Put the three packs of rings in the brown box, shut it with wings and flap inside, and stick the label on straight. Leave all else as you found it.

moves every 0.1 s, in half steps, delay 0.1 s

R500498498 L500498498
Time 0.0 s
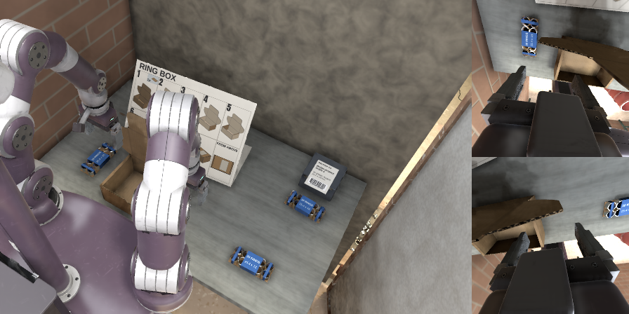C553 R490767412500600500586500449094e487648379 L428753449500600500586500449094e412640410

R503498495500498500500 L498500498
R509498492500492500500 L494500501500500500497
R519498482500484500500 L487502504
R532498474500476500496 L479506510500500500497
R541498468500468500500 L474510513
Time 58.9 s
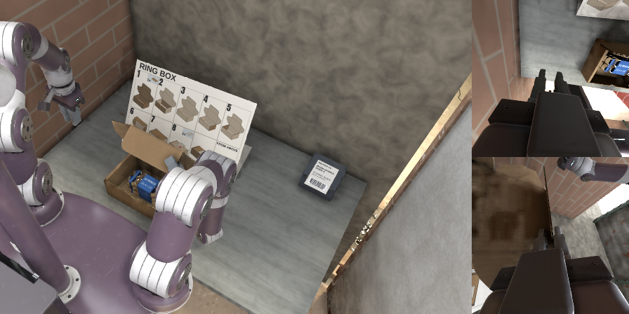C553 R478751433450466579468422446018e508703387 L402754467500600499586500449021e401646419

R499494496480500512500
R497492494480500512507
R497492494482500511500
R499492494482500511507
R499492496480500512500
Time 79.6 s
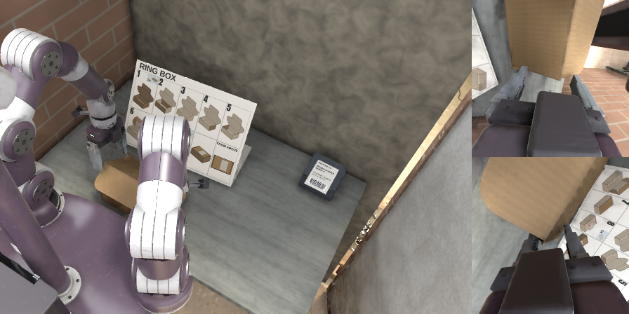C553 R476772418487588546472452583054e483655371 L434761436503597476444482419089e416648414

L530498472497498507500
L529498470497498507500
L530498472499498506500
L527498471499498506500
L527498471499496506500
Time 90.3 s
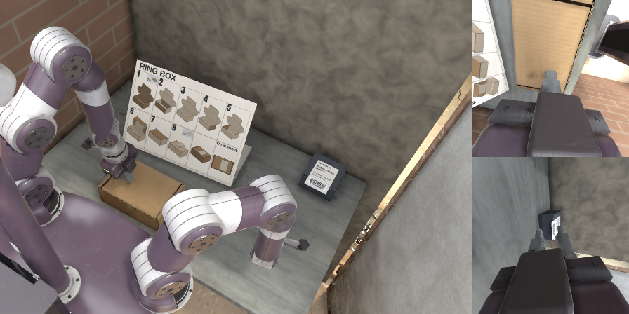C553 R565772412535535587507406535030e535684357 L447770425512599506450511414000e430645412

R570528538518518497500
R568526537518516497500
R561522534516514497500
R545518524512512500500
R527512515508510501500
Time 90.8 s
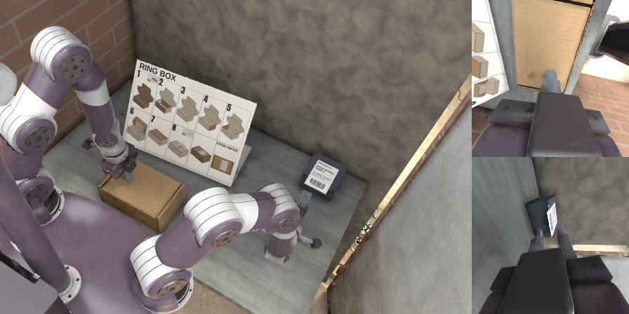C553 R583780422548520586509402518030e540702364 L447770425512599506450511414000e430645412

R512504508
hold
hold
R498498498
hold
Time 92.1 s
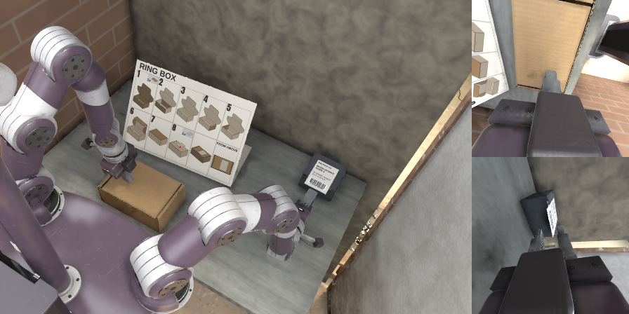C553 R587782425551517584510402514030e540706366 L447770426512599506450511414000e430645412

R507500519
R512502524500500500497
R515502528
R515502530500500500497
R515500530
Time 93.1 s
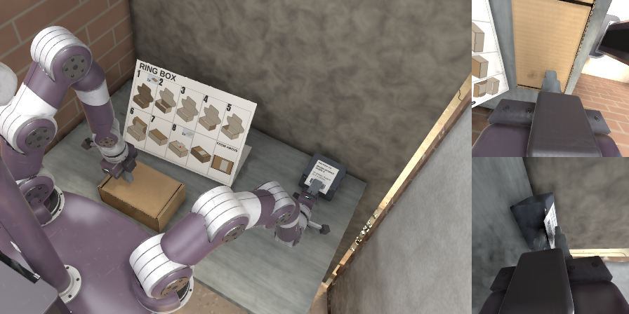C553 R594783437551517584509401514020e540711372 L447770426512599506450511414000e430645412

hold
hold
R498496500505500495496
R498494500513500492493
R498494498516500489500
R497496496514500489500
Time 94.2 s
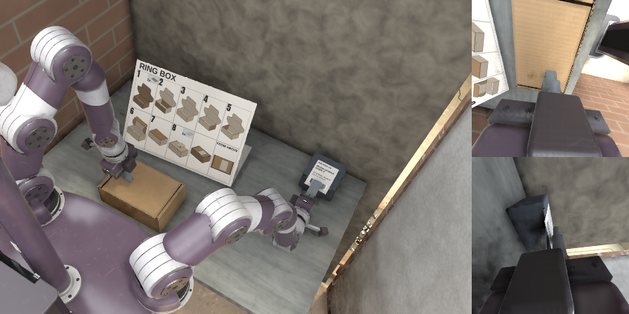C553 R594783437552504585502400503008e540718372 L447770426512599506450511414000e430645412

hold
hold
hold
hold
R498496498498500500500
R498492498496500503500
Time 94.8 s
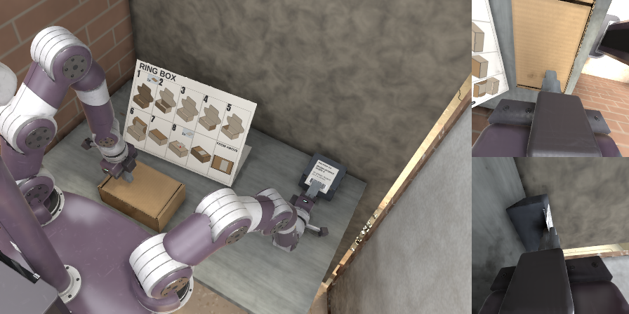C553 R594783437552504586502400503000e540718372 L447770426512599506450511414000e430645412

R498488498492500503500
R498488498491500506500
R498488498493500505500
R500488498492500503500
R500488498492500503500
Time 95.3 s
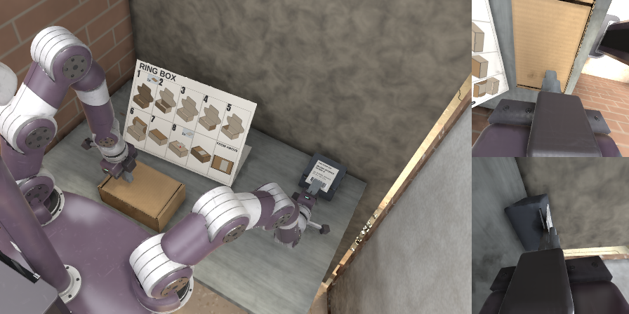C553 R594781436551511585506401510000e540712371 L447770426512599506450511414000e430645412

R498488500491500506500
R498488500491500506500
R498488500492500503500
R498490498494500503500
hold
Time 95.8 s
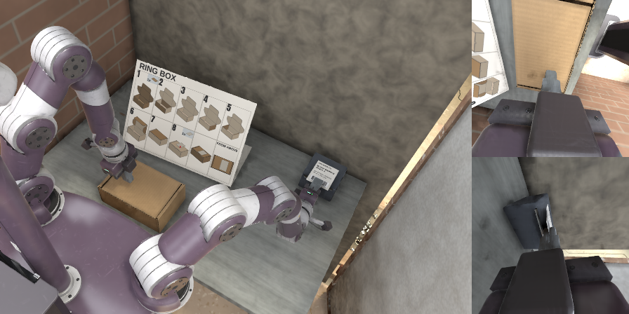C553 R594778436551519584510402517000e539705371 L447770426512599506450511414000e430645412

hold
hold
R498490498
R498482498
R495470497
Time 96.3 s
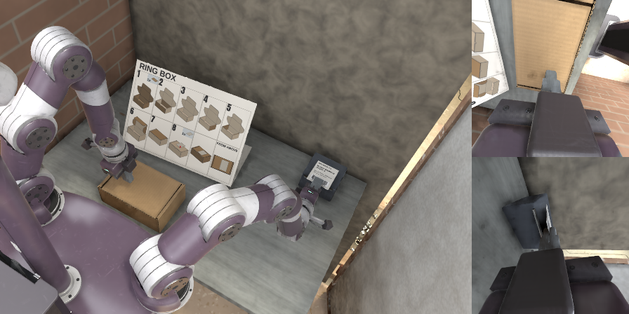C553 R594777436551521584510402518000e539703371 L447770426512599506450511414000e430645412

R495460497502498500500
R495454497504498497500
R495452497
R491456496
R488460492504498499500
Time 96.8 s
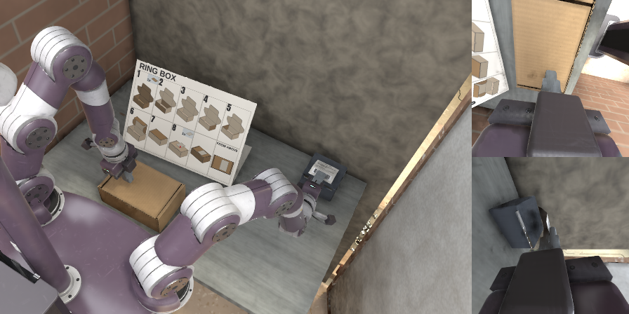C553 R593768436550519584509402516000e538695370 L447770426512599506450511414000e430645412

R479466487
R472474483502500498500
R466480480502500498500
R462484478
R460486479
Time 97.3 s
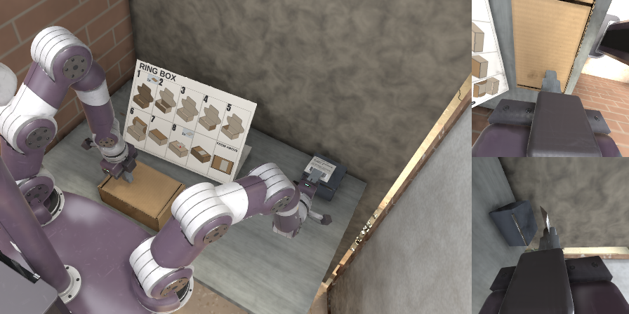C553 R588761432550517585509401515000e535688367 L447770426512599506450511414000e430645412

R458488479502500498500
R460486479
R459486477
R459486477504498499500
R462486478
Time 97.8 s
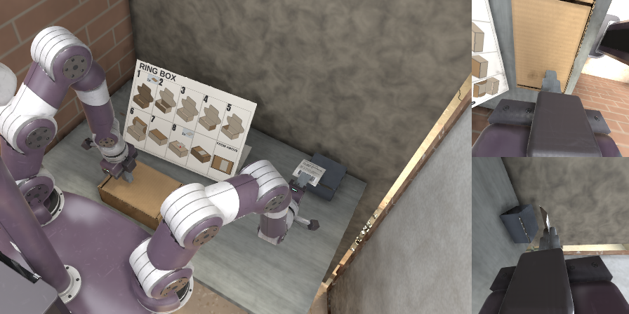C553 R576757425551516585508401514000e531682365 L447770426512599506450511414000e430645413

R464488480
R464490482
R471492487
R480494491502500498500
R489496496
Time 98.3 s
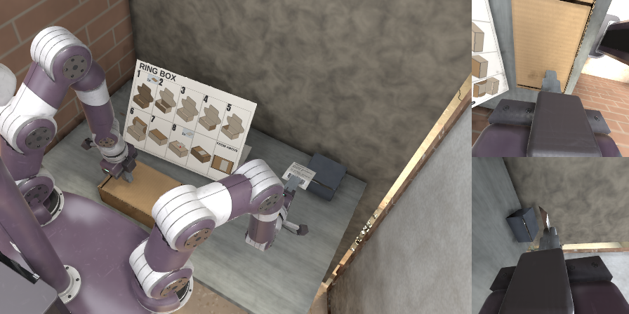C553 R568755421550515585507401513000e527679363 L447770426512599506450511414000e430645413

hold
hold
hold
B499500500
B492500500
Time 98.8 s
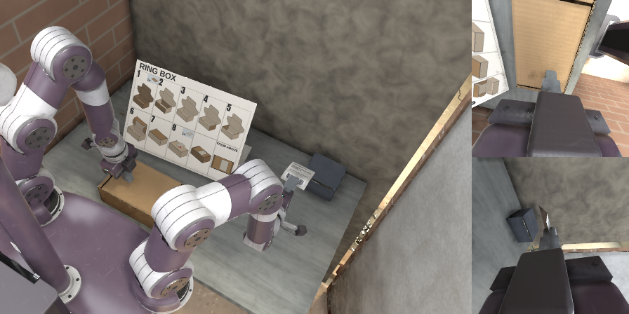C553 R568755420550514585507401512000e527679363 L447770426512599506450511414000e430645413

B479500500
B464500500
B452500500
B444500500
B441500500
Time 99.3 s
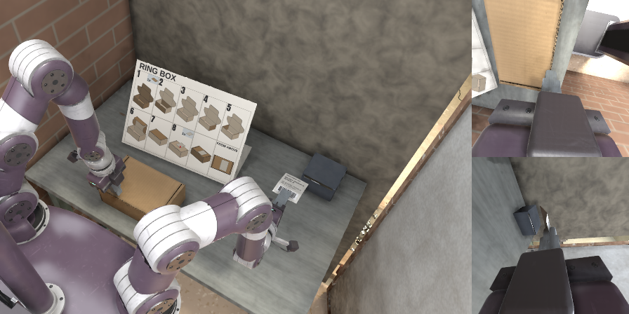C553 R559754406550514585507401512000e520679351 L438770411512599506450511414000e423644400

B441500501
B448500501
B458500500
B472500500
B487500500
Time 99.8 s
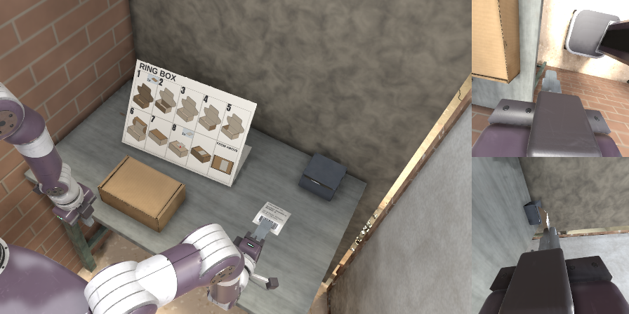C553 R545754382550513585507401512000e506679328 L424770388512599507450512414000e409645377

hold
hold
hold
hold
hold
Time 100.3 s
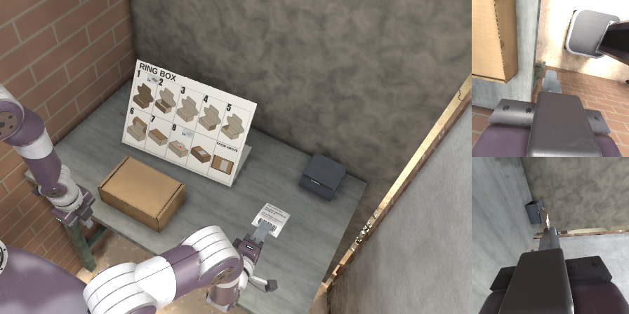C553 R545755383550514585507401512000e504679325 L424770388512599506450511414000e407645374

hold
hold
hold
L498500502
L502500512502500502500
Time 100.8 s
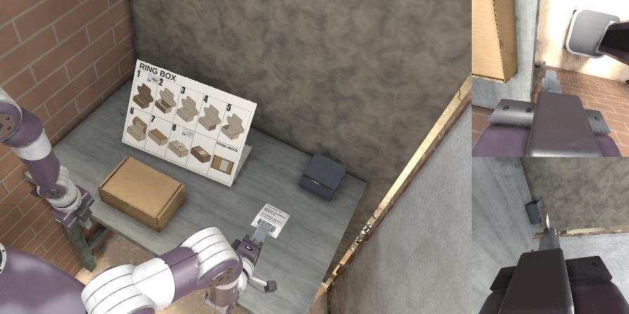C553 R545755382550514585507401512000e504679325 L424770387512599506450511414000e407645374

L508500535505500503500
L515502562509498506500
L522502588510498510500
L525500607510498510500
L527496619508496511500
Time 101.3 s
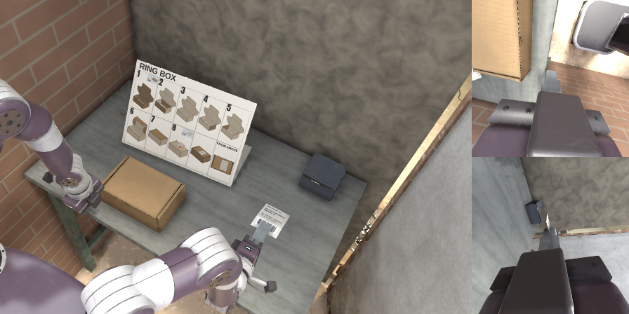C553 R545754382550514585507401512000e504679325 L428771402506599512450513414000e409647378

L526490623506496511500
L525486619502496510500
L526484611499498506500
L526482599496498503500
L523482585494500499500
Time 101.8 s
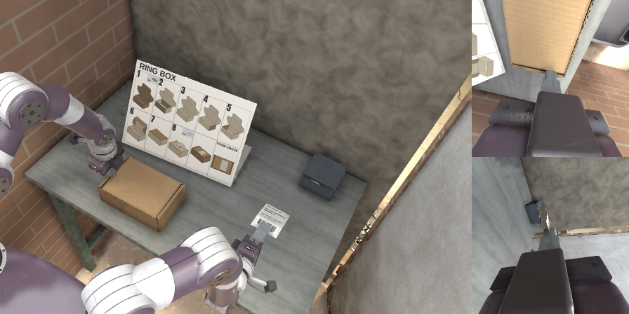C553 R545754382550514585507401512000e504679325 L434770430498599512451510413000e412655390

L521482569491502496500
L518482554493504493500
L515484538495504493500
L510488523497502494500
L504494511499502496500
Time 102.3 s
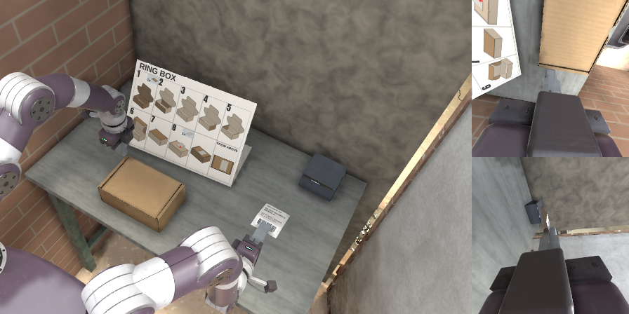C553 R545754382550514585507401512000e504679325 L440765447501600504450505414000e411663399

hold
hold
hold
R490498502
R481498506
R463500511 L498498498
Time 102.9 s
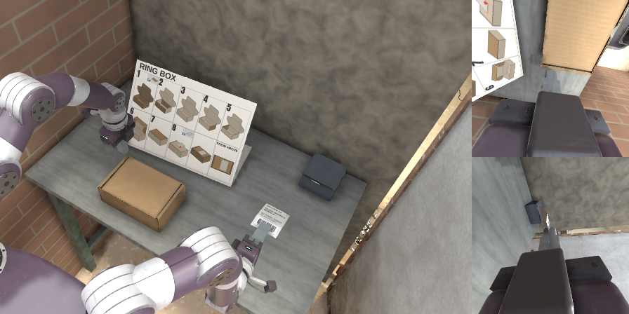C553 R545754382550514585507401512000e504679325 L440765448503600505449505414000e411663399

R448502515
R440502519498498500500
R441502521
R439504521
R439502521
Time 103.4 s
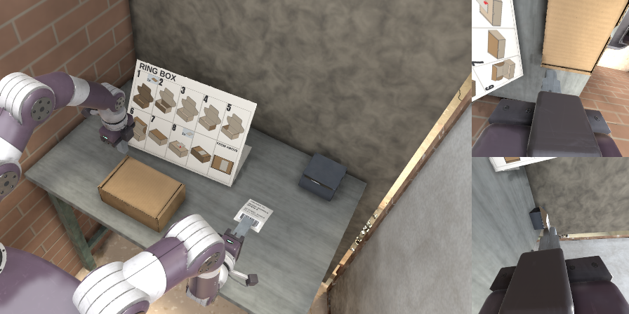C553 R533755386550515585507401513000e497679331 L440765448503600505449505414000e411663399

R439502521
R439502521498498502500
R441504521
R440504519
R440504519
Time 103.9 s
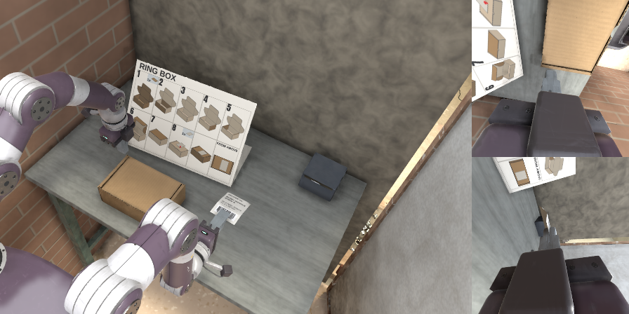C553 R516757392549516586508401514000e485679339 L440765448503600505449505414000e411663399

R441502521
R441502521498498500500
R441500521
R439500523
R439504523
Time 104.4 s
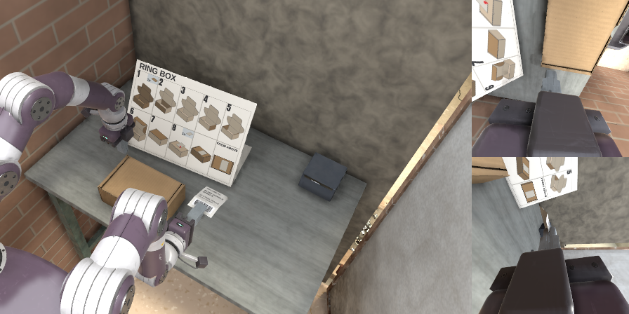C553 R500758398549517586508401515000e471679345 L440765449503600505449505414000e411663399

R439506523498498502500
R439504523
R441504521
R441504521
R443504524498498500500
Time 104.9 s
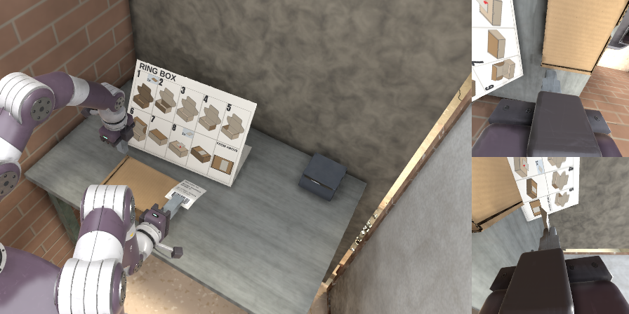C553 R486759404548518586509402516000e456680348 L440765449503600505449505414000e411663399

R446506526
R446508526
R448512526498500502500
R448512526
R446512528
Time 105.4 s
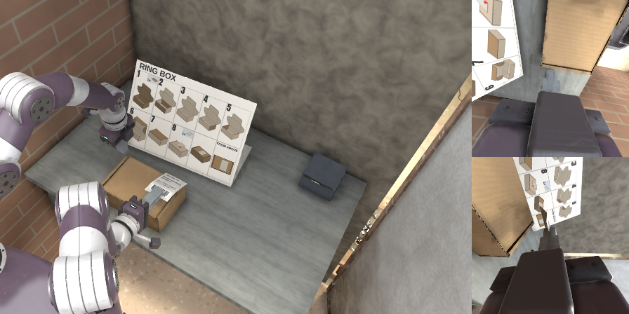C553 R470762412548519586509402517000e445683350 L440765449503600505449505414000e411663399

R448512528
R452514525498498500500
R465510519
R477506510
R491502504
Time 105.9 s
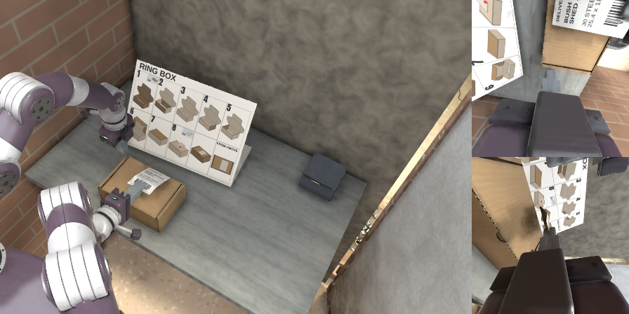C553 R457765419547520586510402518000e436687352 L440765449503600505449505414000e411663399

hold
hold
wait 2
R501498496
R503498495
R501498496500502500500
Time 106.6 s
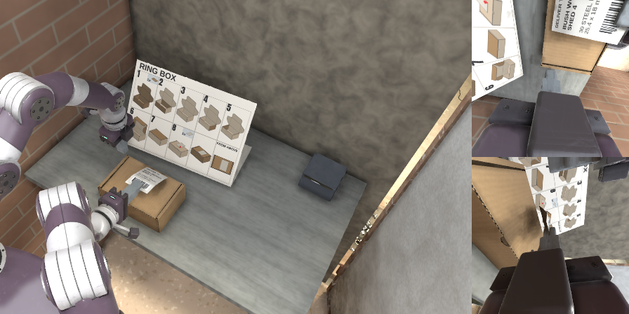C553 R456766419547521586510402518000e435688352 L440765449503600505449505414000e411663399

hold
hold
R502498498
L503498495
R502500498 L507500493
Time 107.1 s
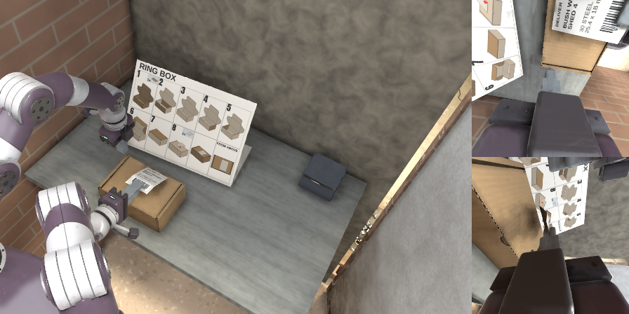C553 R456766419548521585510402518000e435688352 L440765449503600505449505414000e411663399

R501504496 L514502487
R501508496 L523504482498498500500
R502512498 L530506476
R500514498 L534508474
R500514498 L534508474
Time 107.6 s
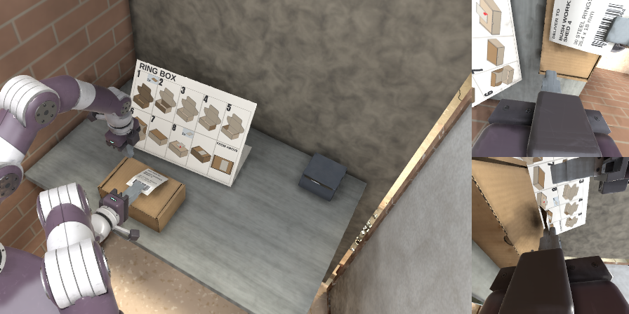C553 R456768419548521585510402518000e435689352 L445766445502600504450504414000e414664398

R499512496500500502500 L534508474498498500500
R499512496 L534508476
R499512494498500502500 L532508476
R497514494 L532508476498500500500
R497514492498500500500 L534508476
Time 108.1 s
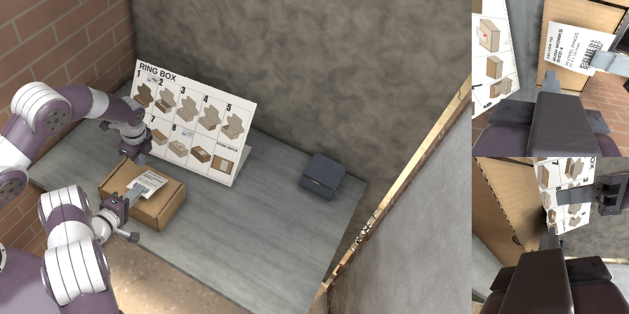C553 R456772419548522585511402519000e435693353 L454769440502600503451503413000e419666396

R499512492498500500500 L535510478
R499510492 L531512478500498500500
R499512494498500500500 L527516481
R497514494 L520524484
R497510496498500502500 L514522487500500500500
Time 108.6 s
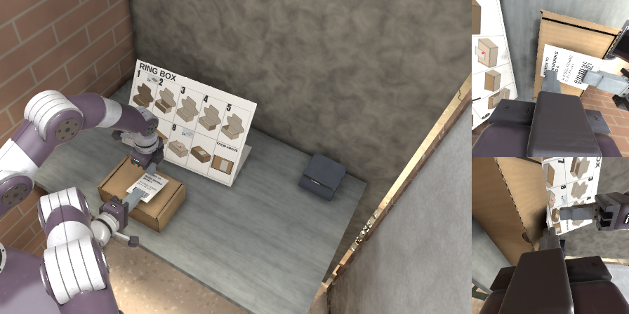C553 R456776418548523585511403520000e434695353 L462773434501600502452502413000e425670394

R497506496 L509516492
L505508495
hold
hold
hold
hold
